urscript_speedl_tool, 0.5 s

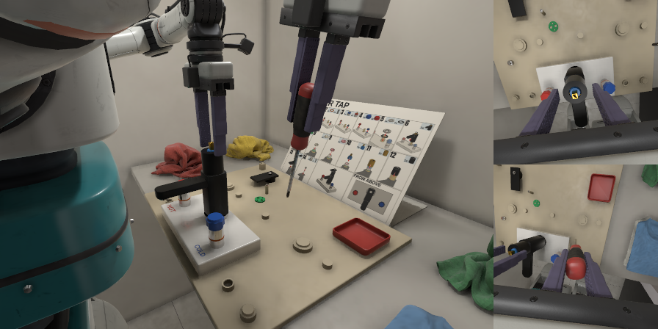R 85 79 389, -11 98 18, 52 21 -83, 29. L -77 163 534, 0 100 0, 53 0 -85, 64. Base. Camera 382, -1 36 93, 100 2 0

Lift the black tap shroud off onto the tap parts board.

speedl(in_tool([0.000, 0.000, 0.000, 0.00, 0.00, 0.00]), a=5) # right
rq_move(254) # right
speedl(in_tool([-0.001, -0.002, 0.044, 0.00, 0.00, 0.00]), a=5) # left
rq_move(127) # left
set_base([0.000, 0.000, 0.000])
